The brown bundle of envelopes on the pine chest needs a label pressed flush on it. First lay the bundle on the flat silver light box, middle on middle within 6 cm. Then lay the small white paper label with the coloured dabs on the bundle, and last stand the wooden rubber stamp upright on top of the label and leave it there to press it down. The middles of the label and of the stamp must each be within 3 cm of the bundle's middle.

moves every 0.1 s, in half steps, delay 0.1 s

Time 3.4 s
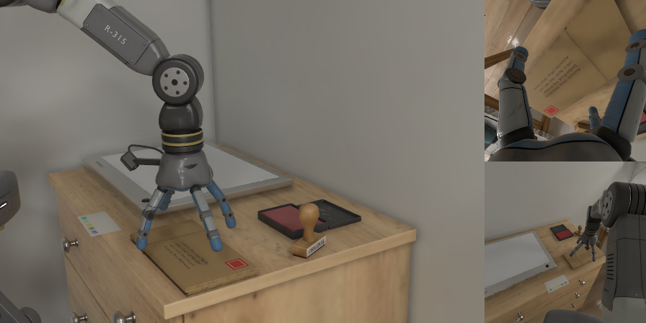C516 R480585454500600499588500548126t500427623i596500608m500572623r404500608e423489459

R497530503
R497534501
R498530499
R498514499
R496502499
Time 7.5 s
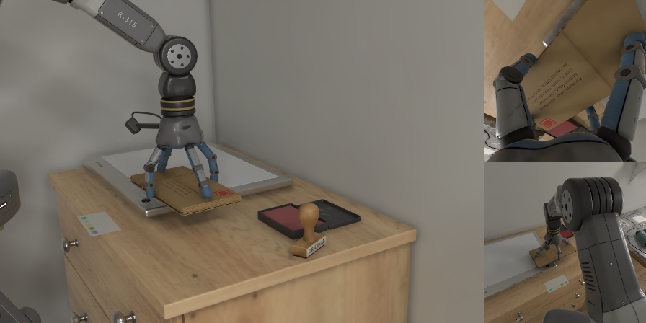C516 R474581502500600499586500551109t500439624i593500611m500561623r408500612e418488482

R486498600
R488498601
R487498602
R485498602503502499500
R486498600
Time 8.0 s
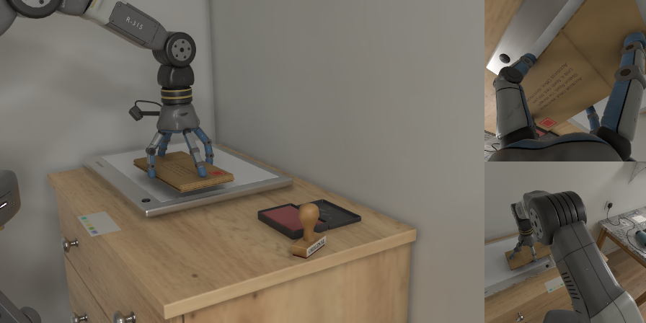C516 R471581530500600499586500552109t500439624i593500611m500561623r408500612e418496496

R489498592501504498500
R489500580
R492506557503502499500
R495514535503502499500
R495520517
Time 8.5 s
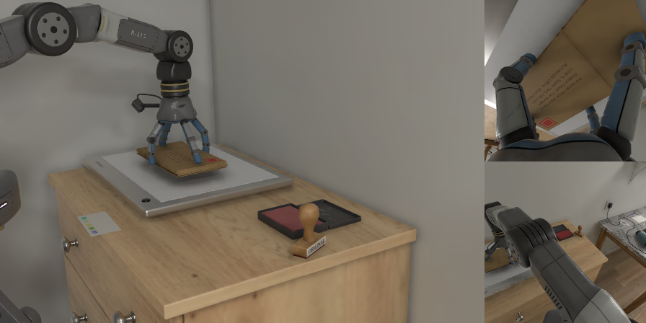C516 R467582554500600500587500549109t500439624i593500611m500561623r408500612e417512508

R497522507t500508501i496500503m500487501r504500503
R499512502t500503501i499500501m500496501r501500501
Rt500499500i500500501m500501500r501500500
Rt500497500m500503500
Rt500495500i500500499m500505500
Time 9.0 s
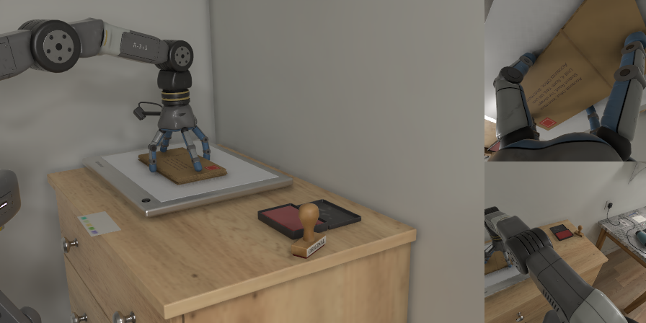C516 R467587557501600500587499549111t500438624i594500611m500562624r408500612e417518510

Rt500492500i498500502m500508500r497500497
Rt500495500m500505500r495500496
R496500499t500498499i500500499r494500495
Ri505500495
Ri505500495r496500496
